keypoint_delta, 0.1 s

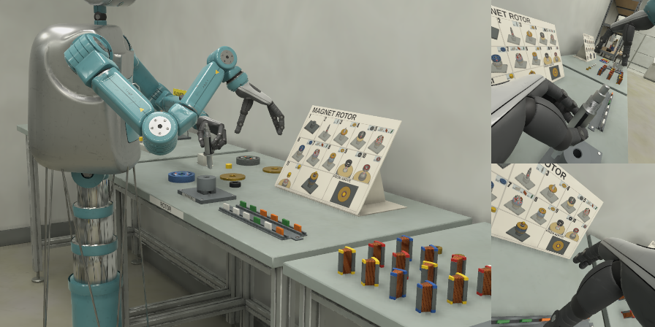R 40 311 2007, 0 100 0, 100 0 2, 96, tips 15 -12 123, 21 106 124, 4 106 125. L -113 390 2219, -16 51 -85, -98 3 20, 18, tips 14 -31 124, 21 -63 125, 3 -63 126. Base. Camera 551, 0 20 98, 100 -1 0

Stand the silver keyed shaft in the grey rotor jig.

R500500500 L504519485503467484474468488t503473489i500517494m502510496 B500500500
